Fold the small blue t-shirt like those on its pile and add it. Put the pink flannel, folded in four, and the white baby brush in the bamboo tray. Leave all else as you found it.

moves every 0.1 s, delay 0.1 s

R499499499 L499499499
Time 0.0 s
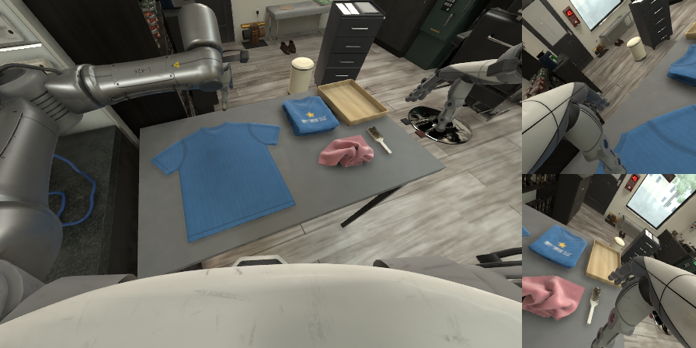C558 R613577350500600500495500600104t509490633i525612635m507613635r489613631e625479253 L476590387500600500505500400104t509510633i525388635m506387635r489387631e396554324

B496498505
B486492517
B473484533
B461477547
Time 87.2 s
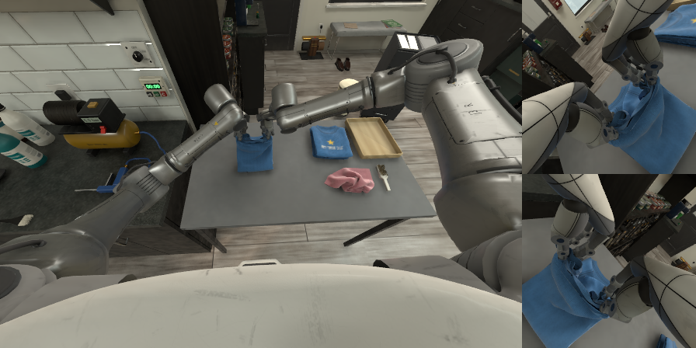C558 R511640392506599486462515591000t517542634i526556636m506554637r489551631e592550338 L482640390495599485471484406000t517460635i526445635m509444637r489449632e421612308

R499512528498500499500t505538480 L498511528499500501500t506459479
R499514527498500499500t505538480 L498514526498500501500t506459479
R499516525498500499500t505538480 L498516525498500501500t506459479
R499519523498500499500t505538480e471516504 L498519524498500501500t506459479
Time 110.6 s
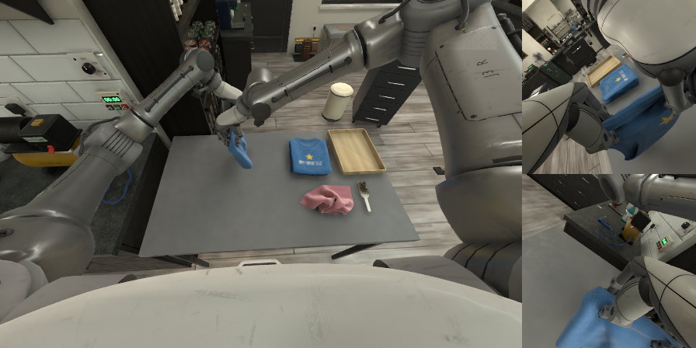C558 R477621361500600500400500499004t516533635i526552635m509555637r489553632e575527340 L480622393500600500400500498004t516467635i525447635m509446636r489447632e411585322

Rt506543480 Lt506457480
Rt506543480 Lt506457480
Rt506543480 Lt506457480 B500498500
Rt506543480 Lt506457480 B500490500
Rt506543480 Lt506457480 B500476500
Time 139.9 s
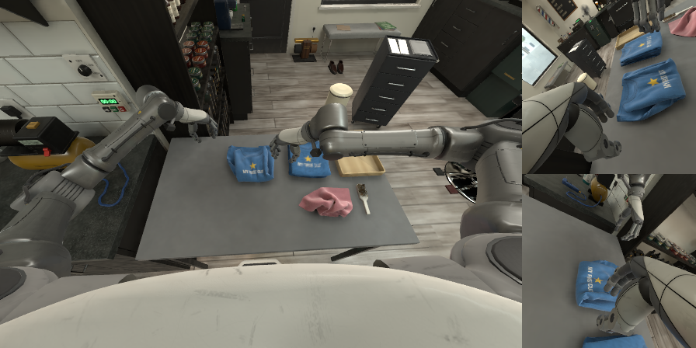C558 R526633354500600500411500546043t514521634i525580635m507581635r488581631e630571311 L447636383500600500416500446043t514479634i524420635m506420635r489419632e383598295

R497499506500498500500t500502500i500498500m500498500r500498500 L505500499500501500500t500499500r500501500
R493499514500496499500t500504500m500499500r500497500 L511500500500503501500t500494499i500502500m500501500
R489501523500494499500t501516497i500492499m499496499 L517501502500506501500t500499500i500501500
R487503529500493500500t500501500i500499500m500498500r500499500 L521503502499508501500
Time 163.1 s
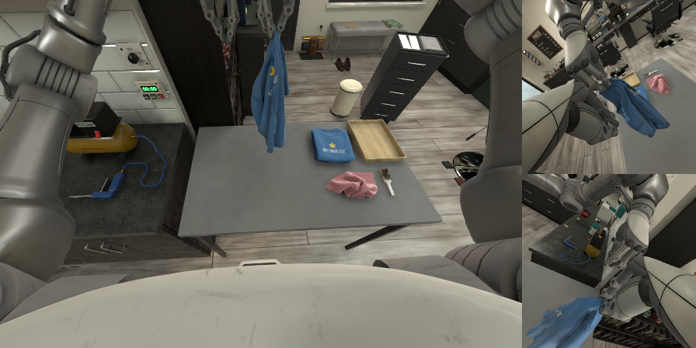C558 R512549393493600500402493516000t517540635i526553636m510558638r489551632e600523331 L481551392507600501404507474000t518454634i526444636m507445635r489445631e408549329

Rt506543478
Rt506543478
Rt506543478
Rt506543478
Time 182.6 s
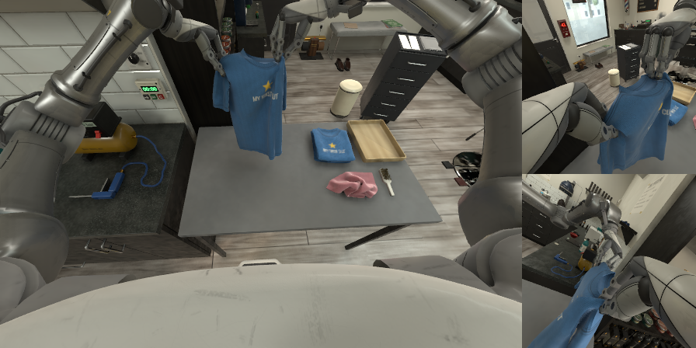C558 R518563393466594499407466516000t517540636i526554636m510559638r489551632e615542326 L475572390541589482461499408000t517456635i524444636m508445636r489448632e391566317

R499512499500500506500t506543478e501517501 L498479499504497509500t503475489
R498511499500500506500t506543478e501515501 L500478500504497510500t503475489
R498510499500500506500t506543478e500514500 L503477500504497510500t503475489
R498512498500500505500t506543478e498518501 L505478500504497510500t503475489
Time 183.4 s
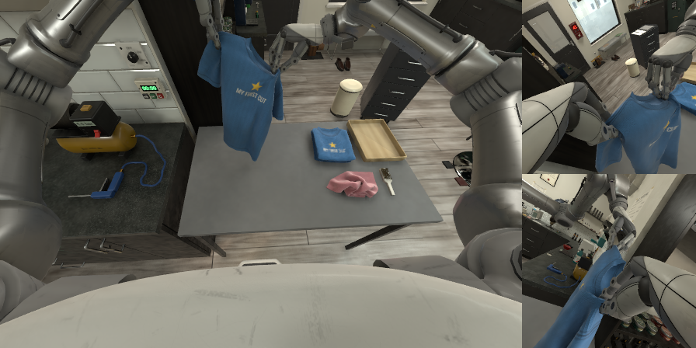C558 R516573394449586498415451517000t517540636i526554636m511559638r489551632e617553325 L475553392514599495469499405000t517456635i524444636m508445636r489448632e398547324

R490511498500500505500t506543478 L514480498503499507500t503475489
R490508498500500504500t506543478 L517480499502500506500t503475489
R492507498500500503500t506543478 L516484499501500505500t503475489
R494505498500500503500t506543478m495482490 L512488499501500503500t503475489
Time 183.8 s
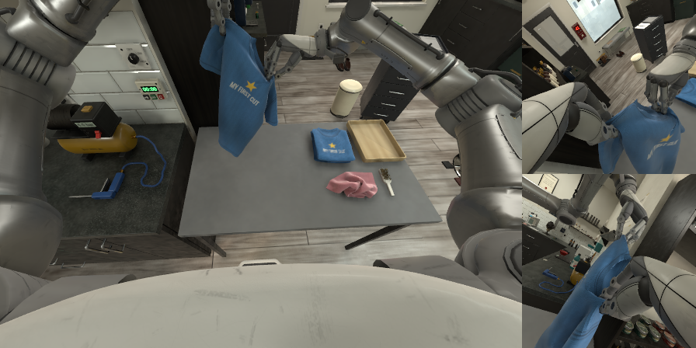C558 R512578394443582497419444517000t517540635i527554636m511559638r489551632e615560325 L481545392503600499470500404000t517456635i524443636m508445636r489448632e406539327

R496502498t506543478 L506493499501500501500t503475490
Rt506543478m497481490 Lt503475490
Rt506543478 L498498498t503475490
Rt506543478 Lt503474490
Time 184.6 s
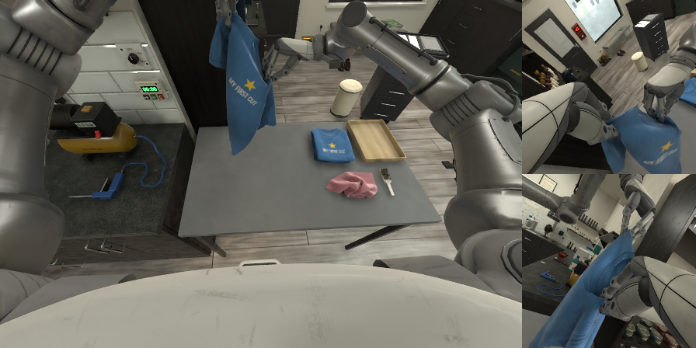C558 R510579393441581497420442517000t517540635i527554636m503557637r489551632e615562325 L484542392500600500470500404000t517456635i524443636m508445636r489448632e409536329

Rt506543478 Lt503475489
Rt506543478 Lt503475490
Rt506543478 Lt503475490
Rt506543478 Lt503475490
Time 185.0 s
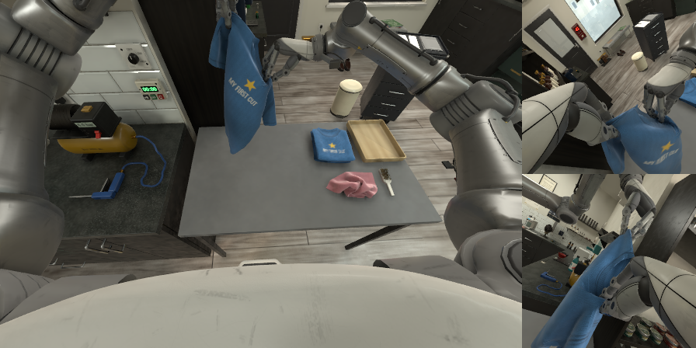C558 R510579393441581497420442517000t517540635i527554636m503557637r489551632e615562325 L484542392500600500470500404000t517456635i524444636m508445636r489448632e409536329

Rt506543478 Lt503474490
Rt506543478 Lt503474490
Rt506543478 Lt503475489
Rt506543478 Lt503475489
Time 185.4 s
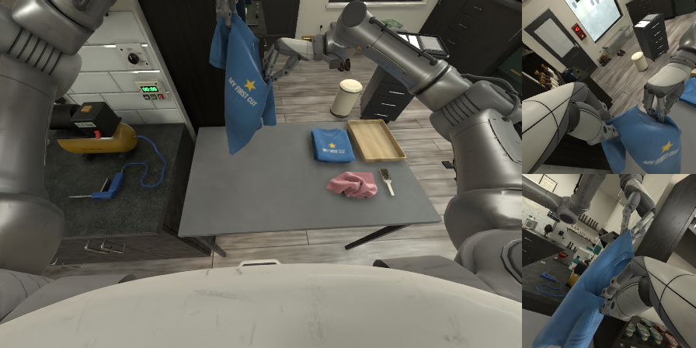C558 R510579393441581497420442517000t517540636i527554636m503557637r489551632e614562325 L484542392500600500470500404000t517456635i524443636m508445636r489448632e409536329

Rt506543478 Lt503475489
Rt506543478 Lt503475489
Rt506543478 Lt503475490
Rt506543478 Lt503475490
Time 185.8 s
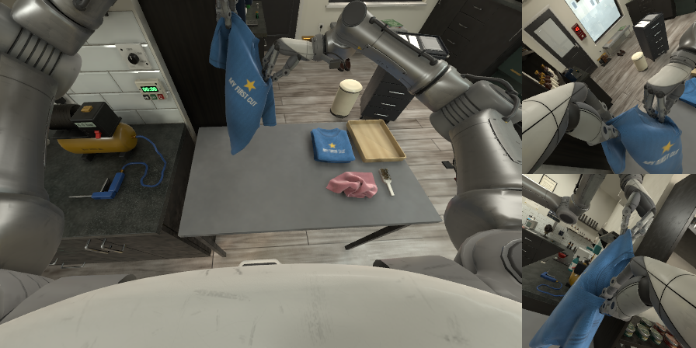C558 R510579393441581497420442517000t517540636i527554636m503557637r489551632e615562325 L484542392500600500470500404000t517456635i524443636m508445636r489448632e409536329

Rt506543478 Lt503475490
Rt506543478 Lt503475490
Rt506543478 Lt503475490
Rt506543478 Lt503475489
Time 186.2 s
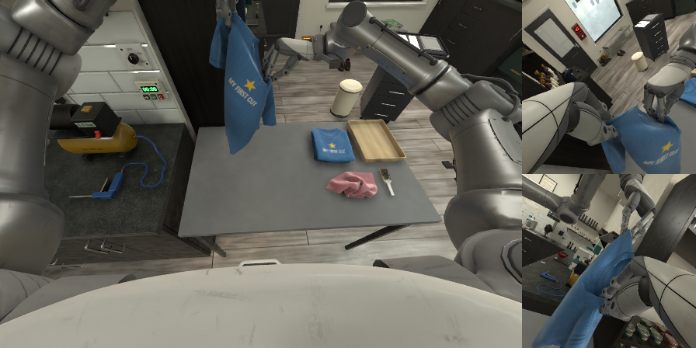C558 R510579393441581497420442517000t517540636i527554636m503557637r489551632e614562325 L484542392500600500470500404000t517456635i524443636m508445636r489448632e409536329

Rt506543478 Lt503475489
Rt506543478 Lt503475490
Rt506543478 Lt503474490
Rt506543478 Lt503474490
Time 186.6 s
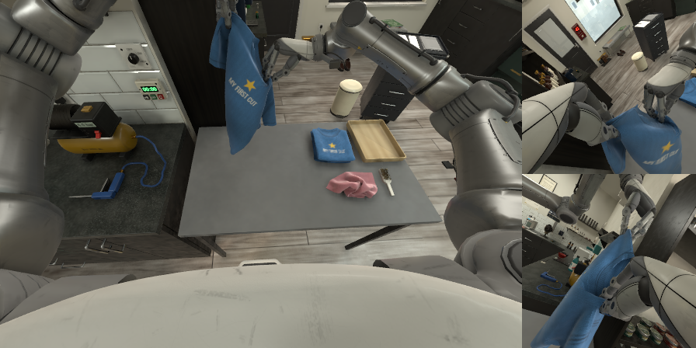C558 R510579393441581497420442517000t517540636i527554636m503557637r489551632e614562325 L484542392500600500470500404000t517456635i524444636m508445636r489448632e409536329

R499500499t504534484i494484492m502489493r500505501 Lt503475489
Rt500508495i499506500m503507498r500519502 Lt503475489
Rt497482499i498524501m502520499r500528501 Lt503475489
R499499498t496472500i496528500m501523499r500530500 Lt503475490
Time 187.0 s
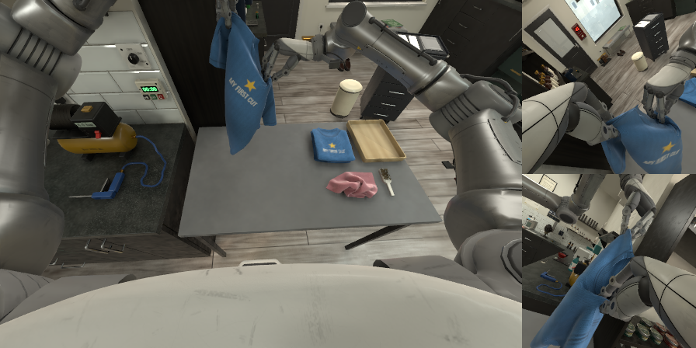C558 R510579394441581497420442517000t517542635i530556636m505560637r488558633e614562325 L484542392500600500470500404000t517456635i524443636m508445636r489448632e409536329

Rt495471500i496525498m500519499r500516498 Lt503475490
Rt498487499i498512498m500512499r500507498 Lt503475490
Rt500498499i499503499m500505499 Lt503475490
Rt500501500m500502500 Lt503474490
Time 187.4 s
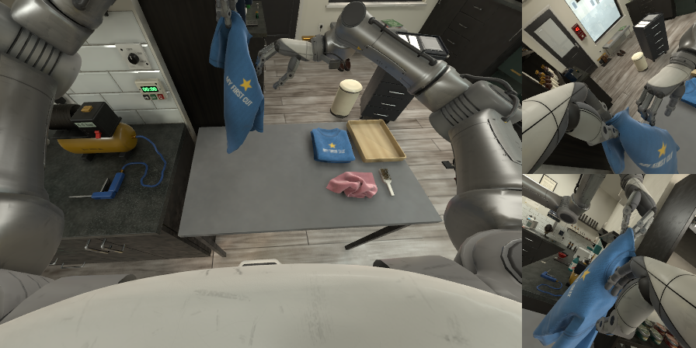C558 R510579394441581497420442517052t513516634i525585635m506582635r488585632e614562325 L484542392500600500470500404000t517456635i524444636m508445636r489448632e409536329

Rr500501500 Lt503474490
Lt503475489
Lt503475489
Lt503475489
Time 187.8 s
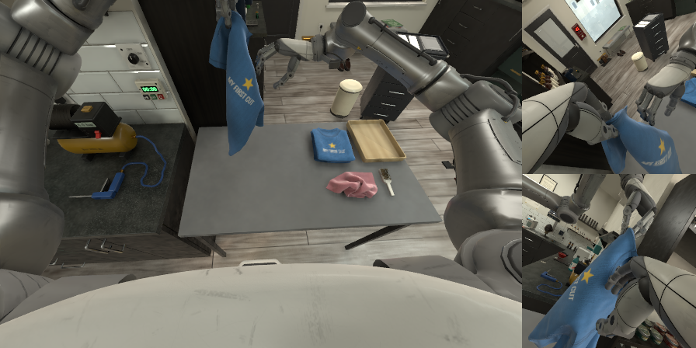C558 R510579394441581497420442517054t513515634i524586635m506586635r488586631e614562325 L484542392500600500470500404000t517456635i524443636m508445636r489448632e409536329

R498499499 Lt503475489
Lt503475490
R498499498 Lt503475490
R498499498 Lt503474490
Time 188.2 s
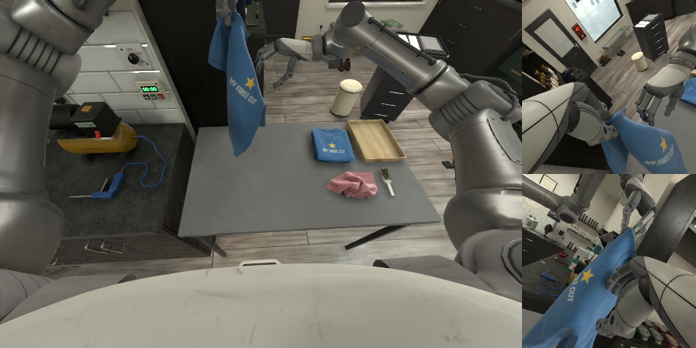C558 R510579394441581497420442517054t513515634i524586635m506586635r488586631e614562326 L484542392500600500470500404000t517456635i524444636m508445636r489448632e409536329

Lt503474490
Lt503475489
R502495499 Lt503475489
R506491499 Lt503475489
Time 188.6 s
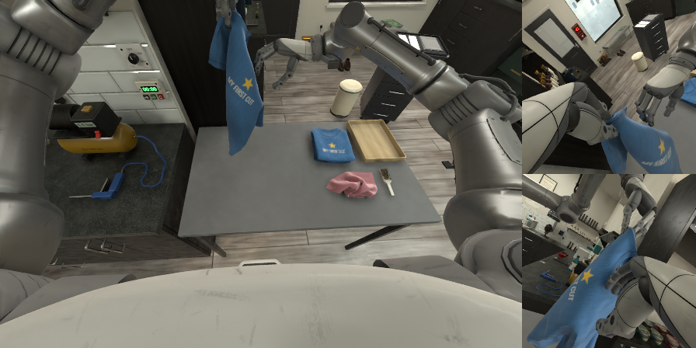C558 R509579394441581497420442517054t513515634i524586635m506586635r488586631e614562326 L484542392500600500470500404000t517456635i524443636m508445636r489448632e409536329

R511485499 Lt503475489
R515480499 Lt503475490
R518478499 Lt503474490
R518479499e505489498 Lt503474490
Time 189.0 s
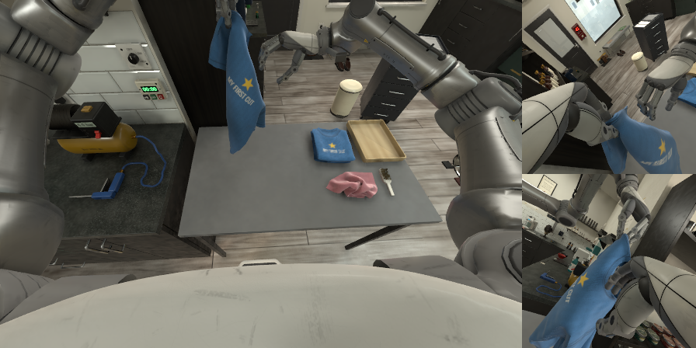C558 R514574394441581497420442517054t513515634i524586635m506586635r488586631e616560324 L484542392500600500470500404000t517456635i524444636m508445636r489448632e409536329

R514486499498500499500 Lt503475489
R510493500495502498500 Lt503475489
R507498500492503497500 Lt503475489
R506500501491503497500 Lt503475490
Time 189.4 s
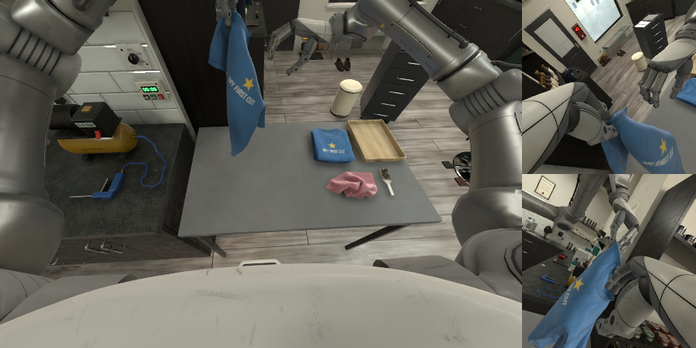C558 R520568394442581496420444520054t513515634i524586635m506586635r488586631e619556323 L484542392500600500470500404000t517456635i524444636m508445636r489448632e409536329

R505500501491503497500 Lt503475490
R505501500491504496500 Lt503475490
R505502500491504496500 Lt503474490
R505502500491504497500 Lt503474490
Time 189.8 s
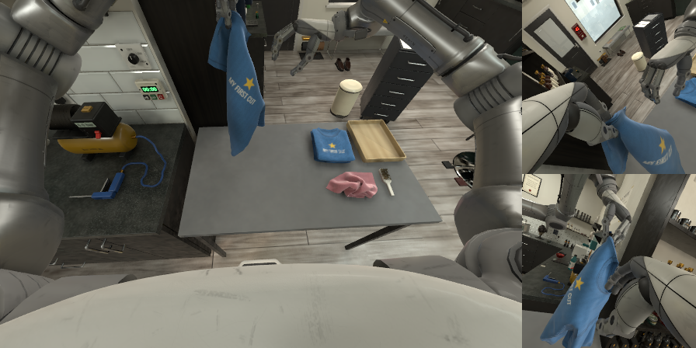C558 R523569395445583487419451531054t513515634i524586635m506586635r488586631e619553323 L484542392500600500470500404000t517456635i524444636m508445636r489448632e409536329

R504503501491504497500 Lt503475489
R504503501491504496500 Lt503475489
R504503501491504496500 Lt503475489
R503504501492504496500 Lt503475489
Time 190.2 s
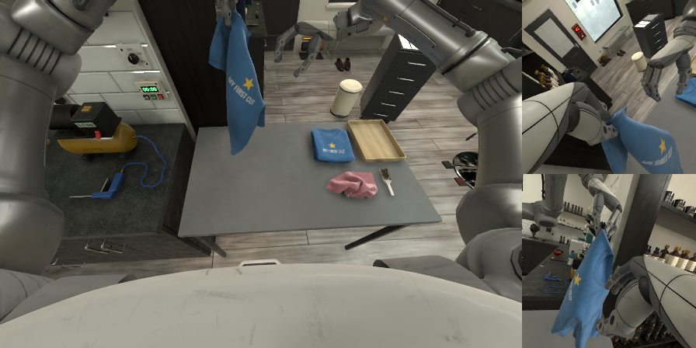C558 R525571395448583479419460542054t513515634i524586635m506586635r488586631e618550324 L484542392500600500470500404000t517456635i524444636m508445636r489448632e409536329

R503504501492504497500e493494505 Lt503475490e502502501
R503505501491503497500 Lt503474490
R503504501491504497500 Lt503474490
R501505501491504496500 Lt503474489
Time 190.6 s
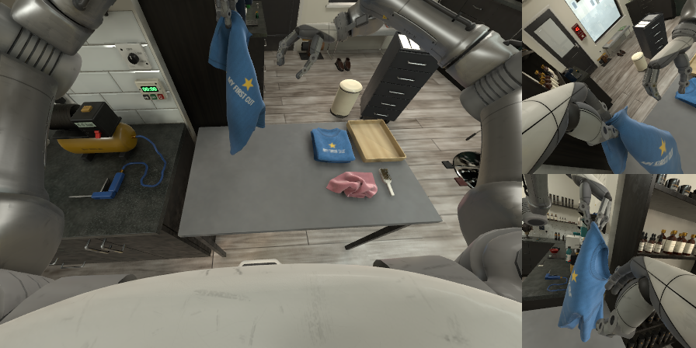C558 R527573396451582471419470551054t513515634i524586635m506586635r488586631e617547325 L484542392500600500470500404000t517456635i524444636m508445636r489448632e409536329

R502505501491504496500 Lt503475489
R501506501491503496500 Lt503475489
R501505501492504497500 Lt503475489
R501506500492504497500 Lt503475490
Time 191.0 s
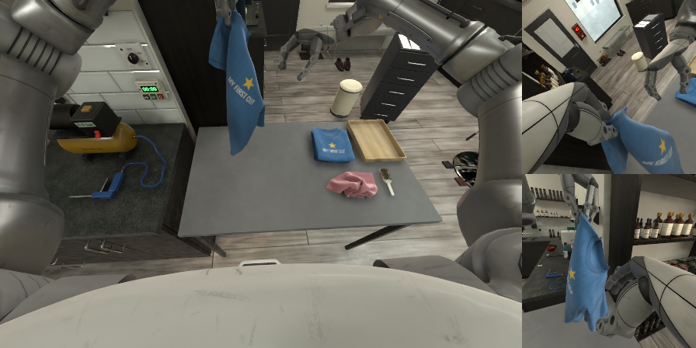C558 R528575397453580462421481559054t513515634i524586635m506586635r488586631e615546326 L484542392500600500470500404000t517456635i524444636m508445636r489448632e409536329

R500506500491504497500 Lt503474490
R500506500491504496500 Lt503474490
R500506500492504497500 Lt503475489
R499506499493504498500 Lt503475489
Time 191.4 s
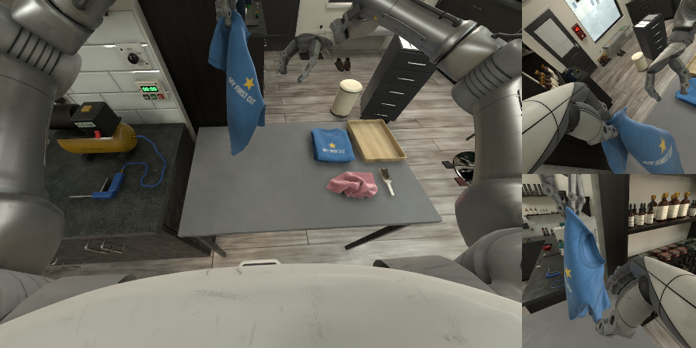C558 R529578397454576455424493565054t513515634i524586635m506586635r488586631e613546327 L484542392500600500470500404000t517456635i524443636m508445636r489448632e409536329

R500506499494506500500 Lt503475489
R501506498496508502500e505502498 Lt503475490
R501507497497509503500e508503496 Lt503474490
R501508496497509504500e509506495 Lt503475490
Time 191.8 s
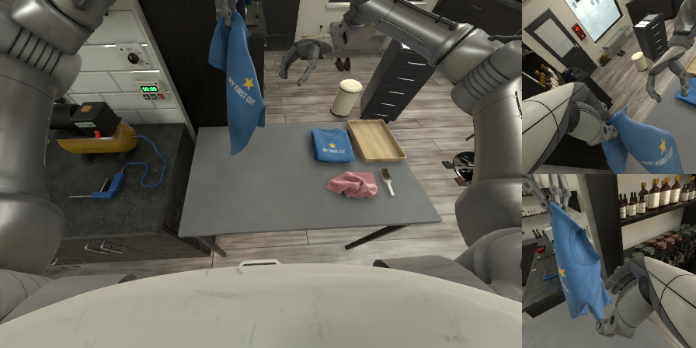C558 R529581397450572452430499571054t513515634i524586635m506586635r488586631e614546326 L484543392500600500470500404000t517456635i524444636m508445636r489448632e409536328

R501510497497509504500e509509495 Lt503475489
R501509498498510504500e510507493 Lt503475489
R500510497498510504500e510506493 Lt503475489
R500510496497509504500 Lt503474490
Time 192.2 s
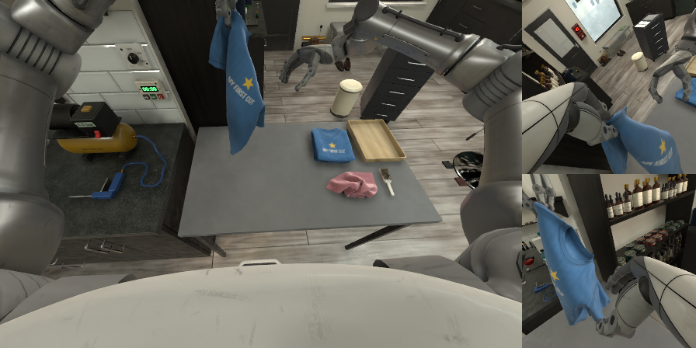C558 R529584397442568456439499579054t513515634i524586635m506586635r488586631e619547323 L484542392500600500470500404000t517456635i524444636m508445636r489448632e409536329

R500511496497509504500 Lt503474490
R500511496497509504500 Lt503474490
R500511496498509504500 Lt503475489
R500509497498508503500 Lt503475489
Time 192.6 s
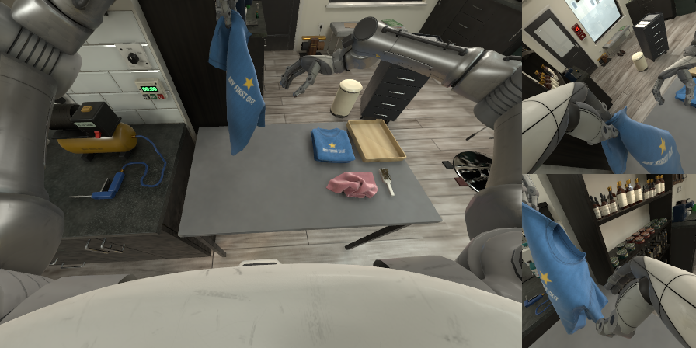C558 R529590396431562462452499587054t513515634i524586635m506586635r488586631e624549319 L484542392500600500470500404000t517456635i524443636m508445636r489448632e409536329

R500508497498507503500 Lt503475489
R499506497498505502500 Lt503475489
R499503497499503501500 Lt503475490
Lt503474490
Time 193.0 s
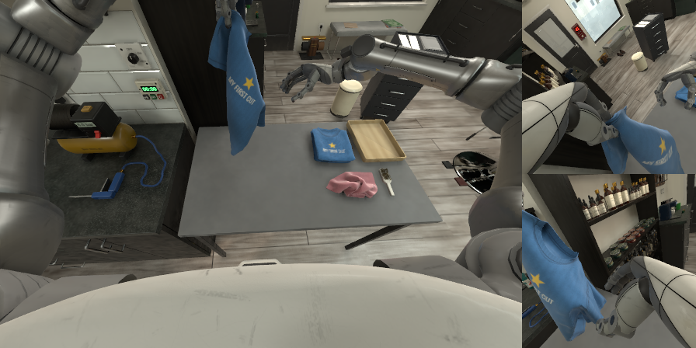C558 R529593396425558467460500592054t513515634i524586635m506586635r488586631e627550317 L484542392500600500470500404000t517456635i524444636m508445636r489448632e409536329

Lt503474490
Lt503475489
Lt503475489
Lt503475489
Lt503475490
R498498499 Lt503474490
Lt503474490
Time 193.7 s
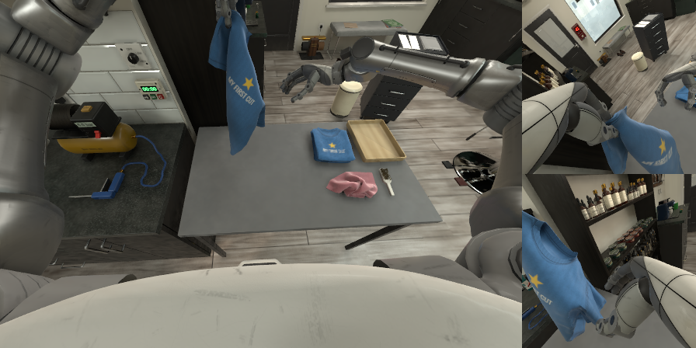C558 R529594396424557468461500592054t513515634i524586635m506586635r488586631e627550317 L484542392500600500470500404000t517456635i524444636m508445636r489448632e409536329

Lt503475489
Lt503475489
Lt503475489
Lt503475489
Lt503474490
Lt503474490
Lt503474490
Lt503475489
Lt503475489
Lt503475489
Lt503475489
Lt503475490
Lt503474490
Lt503474490
Lt503474489
Lt503475489
Lt503475489
Lt503475489
Lt503475490
Lt503474490
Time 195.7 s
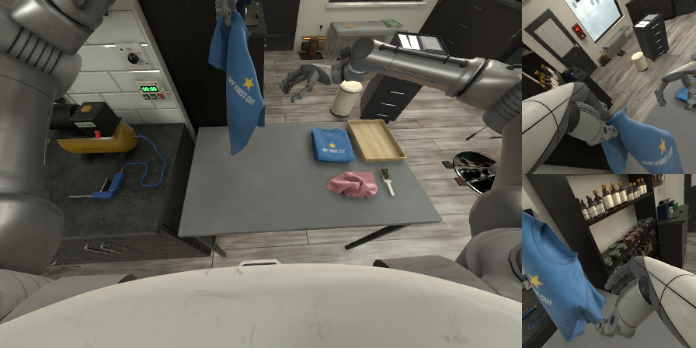C558 R529593396424557468461500592054t513515634i524586635m506586635r488586631e627550317 L484542392500600500470500404000t517456635i524443636m508445636r489448632e409536329

Lt503474490
Lt503475489
Lt503475489
Lt503475489
L499499498500502500500t503475490
L499499499500504500500t503474490
L499499499500507500500t503474490
L499499499500509500500t503475489
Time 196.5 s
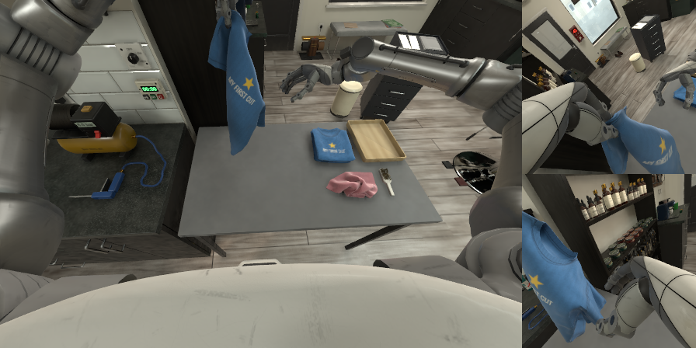C558 R529593396424557468461500592054t513515634i524586635m506586635r488586631e627550317 L484542392500600500467500406000t517456635i524443636m508445636r489448632e409536329

L499499499501511500500t503475489
L498498499500513500500t503475489
L499498499500515499500t503475489
L499499499500516499500t503474490
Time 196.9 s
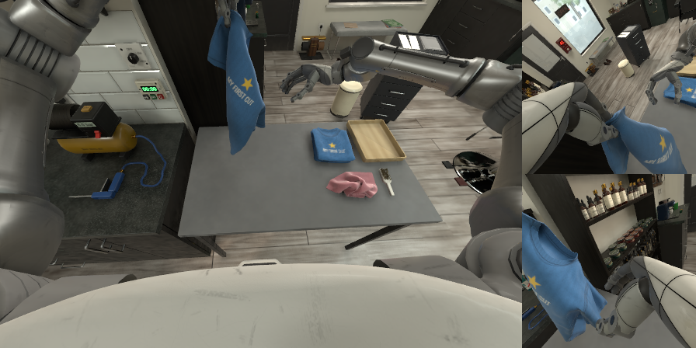C558 R529593396424557468461500592054t513515634i524586635m506586635r488586631e627550317 L484542393500600500451500413000t517456635i524444636m508445636r489448632e408537328

L499499500500516500500t503474490
L499499500500516500500t503474490
L500499499500516500500t503475489
L499499499500516499500t503475489
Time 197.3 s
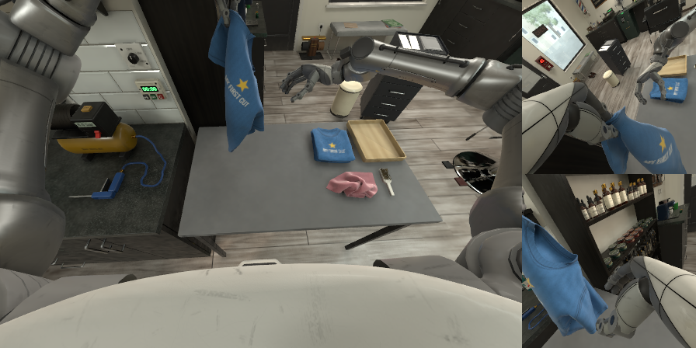C558 R529593396424557468461500592054t513515634i524586635m506586635r488586631e627550317 L484542393500600500432500427000t517456635i524444636m508445636r489448632e408538328

L499499499500516499500t503475489
L499499499500516500500t503474489
L499499500500516500500t503474489
L499499500500516500500t503474489
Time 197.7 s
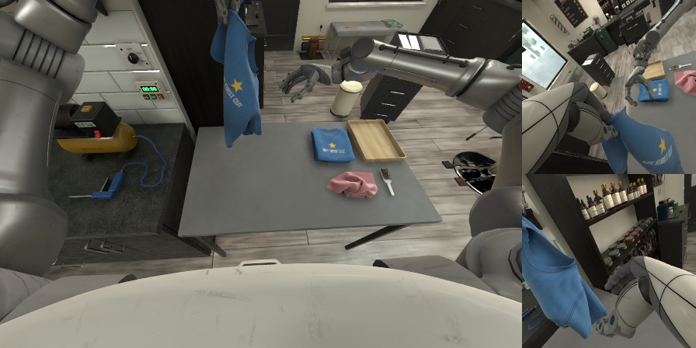C558 R529593396424557468461500592054t513515634i524586635m506586635r488586631e627550317 L484542393500600500418500443000t517456635i524444636m508445636r489448632e409539329

L499498499500516500500t503474489
L499498499500516500500t503474489
R499499498 L499499499500516500500t503474489
L500499499500516500500t503474489
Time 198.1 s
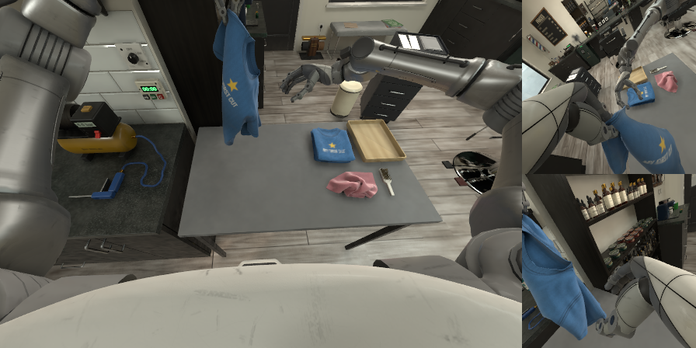C558 R529593396424557468461500592054t513515634i524586635m506586635r488586631e627550317 L484542394500600500407500464000t517456635i524444636m508445636r489448632e412538330

L499498499500516500500t503474489
L499499499500516500500t503474489
L499499499500517500500t503474489
L499499499500516500500t503474489
